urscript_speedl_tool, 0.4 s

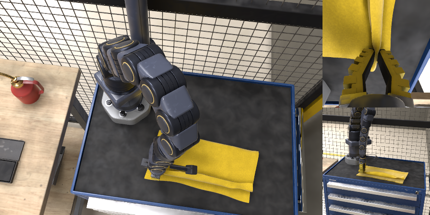R -13 918 164, -1 100 3, -24 2 -97, 0. Camera 954, 0 93 37, 100 0 0

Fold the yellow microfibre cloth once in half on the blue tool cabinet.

speedl(in_tool([-0.001, 0.004, 0.012, -0.01, 0.00, 0.00]), a=5)
rq_move(255)
